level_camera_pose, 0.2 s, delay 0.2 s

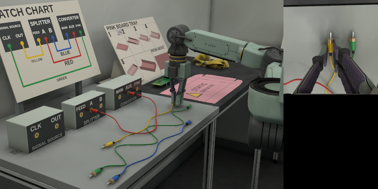R 132 461 1369, 0 100 1, 83 1 -55, 11. Camera 489, 0 31 95, 100 0 0
R533615592500600501583501445011

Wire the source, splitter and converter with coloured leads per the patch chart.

R528607587494599513593510464000
